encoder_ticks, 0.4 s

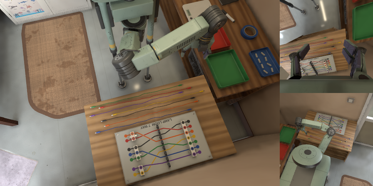R joints 25 118 -58 112 -51 105 -65, 482 239 287, 0 0 -100, 25 97 0, 98. Torso joints 595. Base. Camera 851 -136 1038, -31 8 -95, 26 96 0
2329,3391,1386,3321,1471,3242,1312,98,595,0,0,2048

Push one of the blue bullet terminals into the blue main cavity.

2353,3355,1328,3328,1409,3213,1452,44,595,0,0,2048
